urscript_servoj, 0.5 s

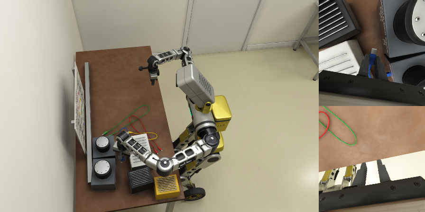R joints 120 97 -105 127 -84 104 -150, 286 -393 190, -1 0 -100, 2 -100 0, 27. L joints 91 25 -91 74 -97 92 -70, 545 149 134, 7 13 -99, 87 -49 0, 14. Torso joints 406. Base. Camera 508 894 1704, -13 -57 -81, -99 16 5
servoj([2.0949, 1.6926, -1.8301, 2.2117, -1.4575, 1.8210, -2.6199]) # right
rq_move(192) # right
servoj([1.5850, 0.4313, -1.5921, 1.2942, -1.6864, 1.6114, -1.2193]) # left
rq_move(222) # left
set_torso([0.406])
set_base([0.000, 0.000, 0.0000])

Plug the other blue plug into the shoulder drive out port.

servoj([1.5539, 0.5725, -1.6066, 1.3670, -1.7165, 1.5201, -1.6041]) # left
rq_move(254) # left
